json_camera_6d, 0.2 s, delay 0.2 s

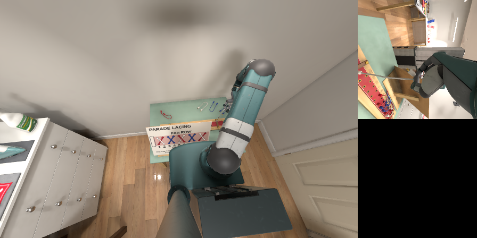R 318 -61 836, -64 54 55, 23 81 -54, 0, tips 18 38 107, 19 51 108, 7 45 63. Base. Head -6 63. Camera 965, 0 -45 -89
{"arm": {"position": [0.318, -0.061, 0.836], "rotation": [0.733, 0.221, 0.644, 0.226, 0.814, -0.536], "gripper": 0.000, "thumb": [0.018, 0.038, 0.107], "index": [0.019, 0.051, 0.108], "middle": [0.007, 0.045, 0.063]}, "base": [0.000, 0.000, 0.000], "head": [-0.098, 1.101]}

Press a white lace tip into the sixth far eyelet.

{"arm": {"position": [0.245, -0.029, 0.879], "rotation": [0.579, 0.140, 0.803, 0.463, 0.755, -0.465], "gripper": 0.000, "thumb": [0.018, 0.042, 0.105], "index": [0.020, 0.048, 0.106], "middle": [0.007, 0.045, 0.064]}, "base": [0.000, 0.000, 0.000], "head": [-0.099, 1.100]}
